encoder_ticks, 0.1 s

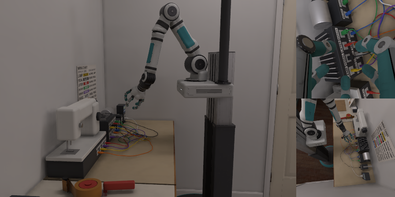R joints -14 24 143 78 -41 -162, 473 -61 265, 45 -55 -70, 10 81 -57, 61, tips 0 -38 146, 37 -12 147, 22 31 146, -23 31 147, -37 -12 147. Torso joints 814. Base. Camera 384 1657 561, -1 -99 -15, -100 1 0
1887,2322,3675,2932,1581,210,61,0,-38,146,37,-12,147,22,31,146,-23,31,147,-37,-12,147,814,0,0,2048

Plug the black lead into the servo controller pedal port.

1889,2314,3678,2937,1584,202,83,0,-50,146,49,-16,147,30,41,146,-30,41,147,-49,-16,147,814,0,0,2048
